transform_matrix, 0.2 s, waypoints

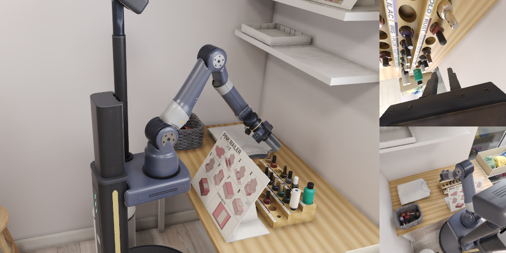R 592 -103 209, 51 -61 -61, 83 54 14, 26. Base. Camera -482 -1271 1034, 42 80 -44, 89 -45 4
matrix: -0.245 0.827 0.505 0.592 0.572 0.544 -0.613 -0.103 -0.782 0.139 -0.607 0.209; gripper: 0.026
base: 0.000 0.000 0.000

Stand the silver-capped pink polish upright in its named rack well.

matrix: -0.156 0.839 0.521 0.598 0.670 0.478 -0.568 -0.056 -0.726 0.260 -0.637 0.220
